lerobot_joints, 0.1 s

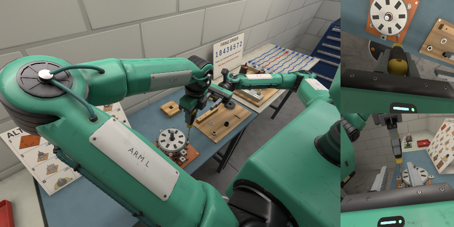R joints 67 58 -75 121 -20 41 96, 435 -64 238, -21 98 -5, 98 21 0, 42. L joints 127 26 -107 122 -61 75 101, 411 52 246, 0 0 -100, 26 -97 0, 31. Torso joints 636. Base. Camera 112 369 700, 57 -41 -71, -58 -82 1
{"right_j1.pos": 67.0, "right_j2.pos": 58.4, "right_j3.pos": -75.3, "right_j4.pos": 121.3, "right_j5.pos": -19.6, "right_j6.pos": 41.4, "right_j7.pos": 96.4, "right_grip.pos": 39, "left_j1.pos": 126.8, "left_j2.pos": 26.4, "left_j3.pos": -106.9, "left_j4.pos": 121.7, "left_j5.pos": -60.9, "left_j6.pos": 74.7, "left_j7.pos": 101.3, "left_grip.pos": 29, "t1.pos": 636.2, "forward.pos": 0.0, "left.pos": 0.0, "turn_left.pos": 0.0}

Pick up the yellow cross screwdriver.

{"right_j1.pos": 67.0, "right_j2.pos": 58.4, "right_j3.pos": -75.3, "right_j4.pos": 121.3, "right_j5.pos": -19.7, "right_j6.pos": 41.3, "right_j7.pos": 96.3, "right_grip.pos": 39, "left_j1.pos": 131.1, "left_j2.pos": 25.1, "left_j3.pos": -111.0, "left_j4.pos": 121.8, "left_j5.pos": -58.5, "left_j6.pos": 71.2, "left_j7.pos": 126.9, "left_grip.pos": 0, "t1.pos": 636.3, "forward.pos": 0.0, "left.pos": -0.1, "turn_left.pos": 0.0}
